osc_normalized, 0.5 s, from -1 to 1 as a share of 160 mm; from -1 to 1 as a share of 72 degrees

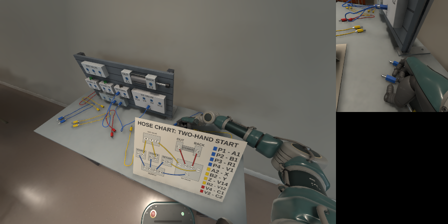R 527 -88 756, -27 35 -90, 80 60 0, 14, tips 18 27 106, 18 66 107, 7 44 74, -10 41 66, -21 39 60. Base. Head 0 48. Camera 131 -4 1380, 67 0 -74, 0 -100 0

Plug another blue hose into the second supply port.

[0.000, 0.000, 0.000, 0.000, 0.000, 0.000, 0.91, 0.006, 0.031, 0.000, 0.011, -0.052, -0.002, 0.000, 0.000, 0.000, 0.000, 0.000, 0.000, 0.000, 0.000, 0.000, 0.000, 0.000, 0.000, 0.000, 0.000]
